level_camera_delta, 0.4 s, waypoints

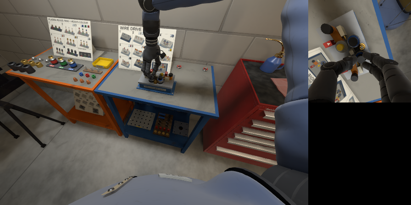R -13 422 576, 0 100 0, -67 0 -74, 12, tips 0 -17 176, 15 17 178, -15 18 178. Base. Camera 535, 0 77 63, 100 0 0

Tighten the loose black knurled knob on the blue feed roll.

R501497498500587500488t500509496i500492497m500491497 B500500500
